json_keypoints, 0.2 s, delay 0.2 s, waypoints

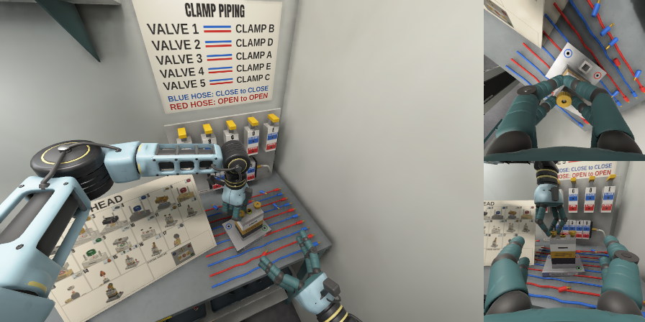R 357 -67 1011, 77 64 7, 64 -77 0, 112, tips 19 -66 131, 19 66 131, -19 66 131, -19 -66 131. L 460 82 1003, 0 1 -100, 97 -25 0, 0, tips 19 4 130, 19 -6 131, -19 -18 130, -19 17 130. Base. Camera 137 11 1476, 77 13 -62, 16 -99 0
{"right": {"points": [264.8, -143.5, 1003.0, 314.4, -16.1, 1011.4, 398.9, -117.1, 1011.1], "thumb": [18.6, -65.9, 131.1], "index": [18.6, 65.8, 131.2], "middle": [-18.6, 65.8, 131.2], "ring": [-18.6, -65.8, 131.2]}, "left": {"points": [460.4, 81.4, 1123.5, 470.1, 79.6, 1003.4, 450.7, 84.6, 1003.5], "thumb": [18.6, 3.8, 129.8], "index": [18.6, -5.8, 130.7], "middle": [-18.6, -18.0, 130.4], "ring": [-18.6, 16.9, 130.0]}, "base": [0.0, 0.0, 0.000]}

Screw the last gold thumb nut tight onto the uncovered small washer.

{"right": {"points": [265.9, -142.8, 1002.6, 314.7, -15.1, 1010.7, 399.7, -115.7, 1011.5], "thumb": [18.6, -65.8, 131.2], "index": [18.6, 65.7, 131.2], "middle": [-18.6, 65.7, 131.2], "ring": [-18.6, -65.7, 131.2]}, "left": {"points": [466.4, 82.1, 1124.0, 474.8, 77.6, 1004.0, 457.6, 87.9, 1004.1], "thumb": [18.6, -14.4, 118.5], "index": [18.6, 23.2, 110.7], "middle": [-18.6, 11.3, 115.1], "ring": [-18.6, -11.3, 115.3]}, "base": [0.4, -0.7, 0.000]}
